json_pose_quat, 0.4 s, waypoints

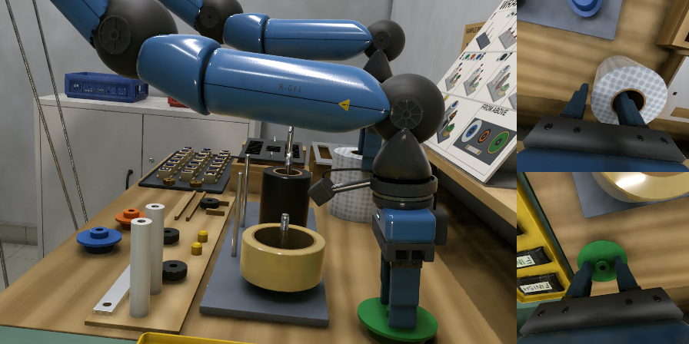R 672 -342 34, 11 0 -99, 1 100 0, 42. L 686 57 115, 0 0 -100, 0 100 0, 52. Base. Camera 525 -860 303, -5 97 -24, 99 7 8
{"right": {"position": [0.672, -0.342, 0.034], "rotation": [0.053, 0.004, 0.999, -0.001], "gripper": 0.042}, "left": {"position": [0.686, 0.057, 0.115], "rotation": [0.000, 0.000, 1.000, 0.001], "gripper": 0.052}, "base": [0.000, 0.000, 0.000]}

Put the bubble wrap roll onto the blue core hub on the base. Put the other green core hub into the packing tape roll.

{"right": {"position": [0.672, -0.342, 0.035], "rotation": [0.051, 0.004, 0.999, 0.002], "gripper": 0.000}, "left": {"position": [0.685, 0.057, 0.116], "gripper": 0.004}}
